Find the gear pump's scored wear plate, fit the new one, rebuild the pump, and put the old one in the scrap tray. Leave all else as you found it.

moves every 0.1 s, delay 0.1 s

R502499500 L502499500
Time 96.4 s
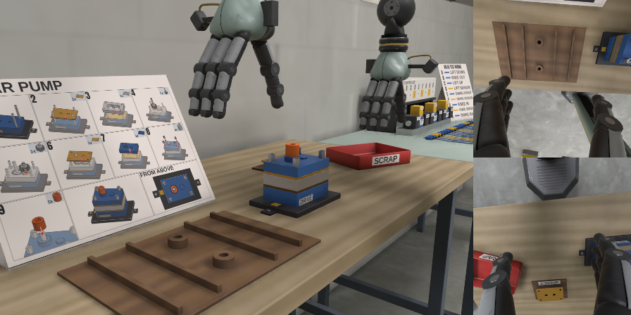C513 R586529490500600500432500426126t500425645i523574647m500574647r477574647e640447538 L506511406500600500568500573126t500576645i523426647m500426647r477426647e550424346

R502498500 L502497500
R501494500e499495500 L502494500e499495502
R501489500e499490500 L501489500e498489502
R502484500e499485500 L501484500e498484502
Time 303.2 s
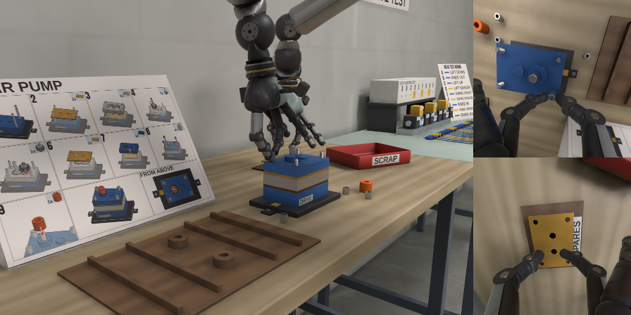C513 R536553547500600499575500434024t500478645i523603629m500520647r477602629e596439523 L519541465514599501457507410009t500514645i523397628m500487644r477396628e489445399

L502499499493447499500t500499501e501500503
L502499499495461499500t500498501
L501499498497476500500t500496501e501500503
L501500498498489500500t500494499
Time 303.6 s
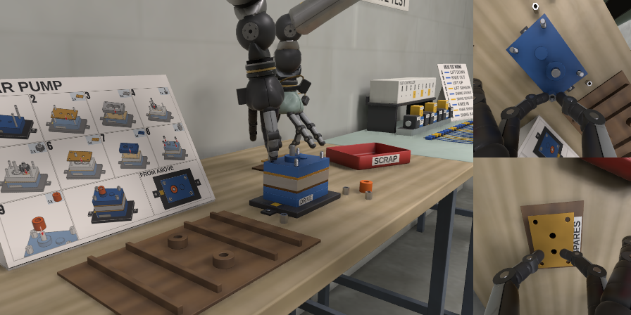C513 R536553547500600499575500434024t500478645i523603629m500520647r477602629e596439523 L520540465514599501516499401009t500515646i523397628m500488644r477396628e489445399

Lt500493498
Lt500492496
hold
Lt500500499m500506498
L501499499t500501500m500503499
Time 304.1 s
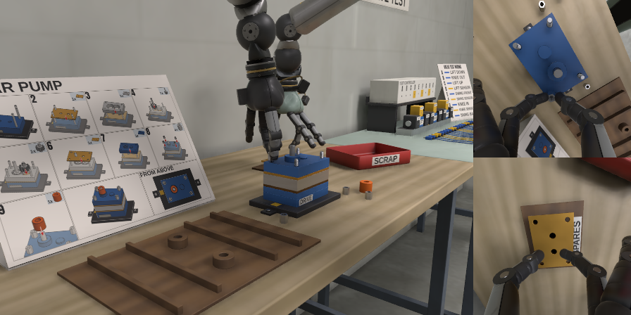C513 R536553547500600499575500434024t500478645i523603629m500520647r477602629e596439523 L520540465515599501518498402010t500515646i523397628m500487644r477396628e489445399

Lt500500501m500501500
L501499498t500500501m500499500
L500499498500502500500t500501500
L500499498501506500500m500499500
L500500498502513500500t500503500m500497500
L500500499505530500500t500504500m500496500
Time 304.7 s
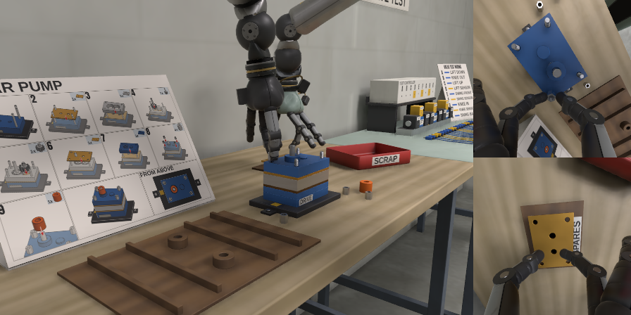C513 R537553547500600499575500434024t500478645i523603629m500520647r477602629e596439523 L520540464515599501512499401014t500516646i523397628m500485644r477396628e489444399

L500499500507547501500e500487507
L500498500508554501500t500503499
L500497500508554500500t500504499m500498501r500501501
L500495499508555500500t500502499m500498502e501484509
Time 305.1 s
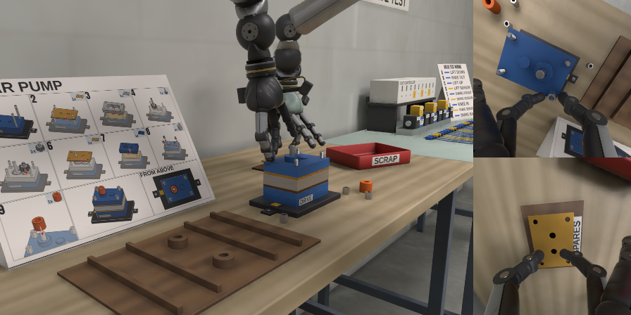C513 R537553547500600499575500434024t500478645i523603629m500520647r477602629e596439523 L519540465515599501445509417021t500519646i523397628m500481644r477396628e488438401

L500495499507554501500m500499502e502481509
L501496500508555501500i500501501m500501501e502484508
L501498500508556500500e503485509
L501499500508555501500
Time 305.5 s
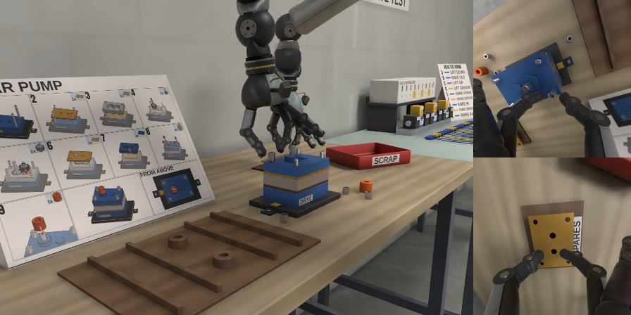C513 R537553547500600499575499434024t500478645i523603629m500520647r477602629e596439523 L519539466514599500402514488023t500521645i523397629m500480646r477397629e489430404

L501501500508555501500
L501504500508555500500
L500504500508555500500
L501502499508555501500e506485511
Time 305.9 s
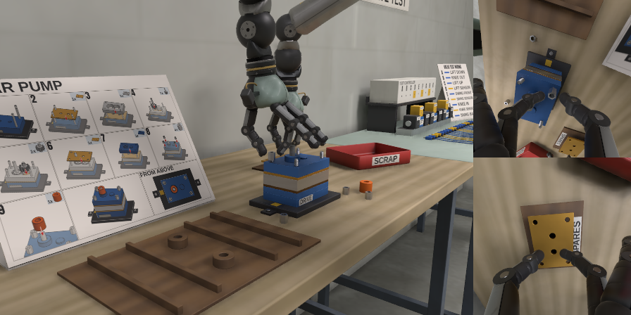C513 R537553547500600499575500434024t500478645i523603629m500520647r477602629e596439523 L519540467514599500426510566023t500521645i523398629m500481646r477397629e491426407

L501499499508555501500
L501498498508555500500e504493505
L502498499508555500500e500499501
L501499498508555501500e501499502
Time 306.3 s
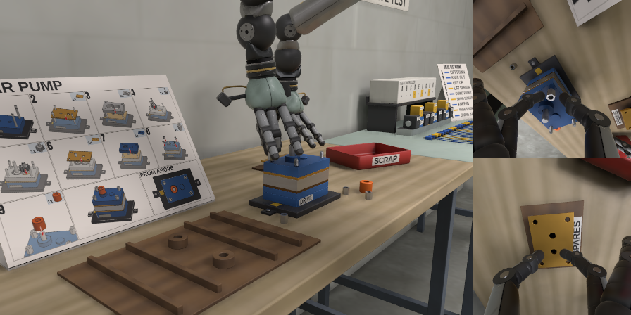C513 R537553547500600499575500434024t500478645i523603629m500520647r477602629e596439524 L520540467513599501501499600023t500521645i523398629m500481646r477397629e492421410

L501499498508554501500e502502502
L501499498508556500500e500502500
L501499498508556500500e501501501
L501499498508556501500e502498503
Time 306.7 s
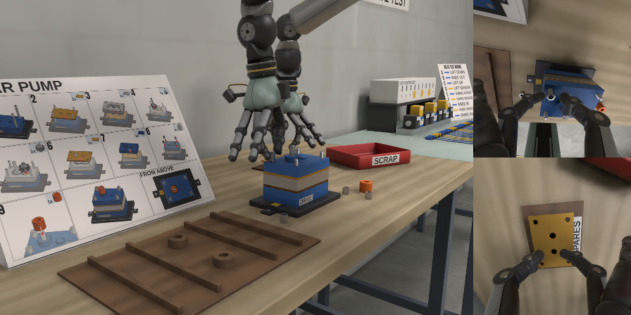C513 R536553547500600499575500434024t500478645i523603629m500520647r477602629e596439523 L521540466514599501575489565023t500521645i523398629m500481646r477397629e492420410

L501500498508554501500e502498503
L501500498508556501500
L501500499507553500500
L501499499505538500500
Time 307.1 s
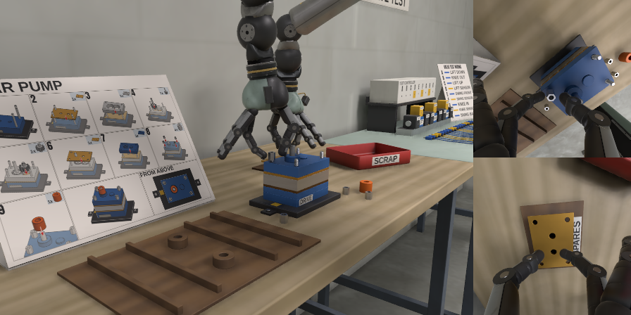C513 R536553547500600499575500434024t500478645i523603629m500520647r477602629e596439524 L521540465514599502598487487022t500521645i523398629m500481646r477397629e494417412

L501499498503521500500
L501499499502509500500
hold
hold
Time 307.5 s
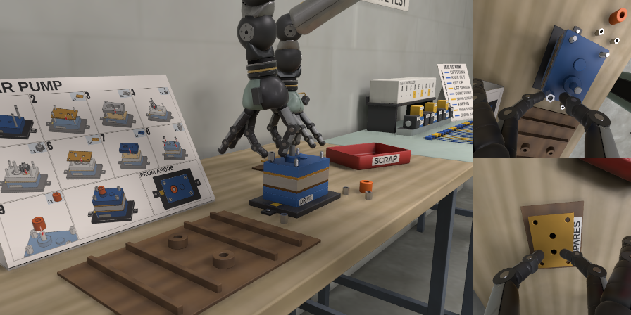C513 R537553547500600499575500434024t500478645i523603629m500520647r477602629e596439524 L521540465514599502590488458022t500521645i523398629m500481646r477397629e495415413

L500499498t500492500i500499499m500504501r500499499
Lm500510497
hold
Lt500497500m500510497
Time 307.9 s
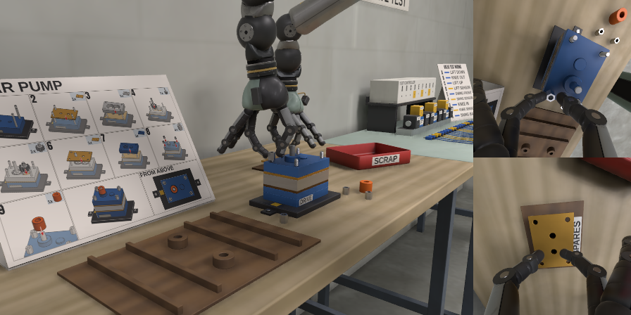C513 R536553547500600499575500434024t500478645i523603629m500520647r477602629e596439524 L521540465514599502590488459013t500515645i523397629m500485646r477397628e494415413

Lm500510496
Lt500498499
Lt500497499
Lt500496498
Lt500495498
Lt500494498
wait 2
L501499500498491500500
L501500500497480500500
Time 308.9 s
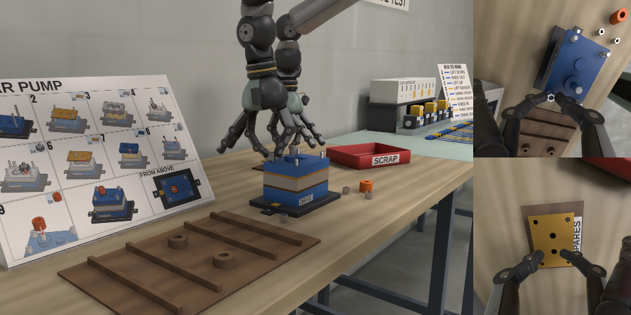C513 R536553547500600499575500434024t500478645i523603629m500520647r477602629e596439524 L521540465514599502591488460009t500513645i523397628m500486645r477396628e494416413

L501500500495465500500
L501499499493453500500
L501499499493447500500
L500499500493445500500
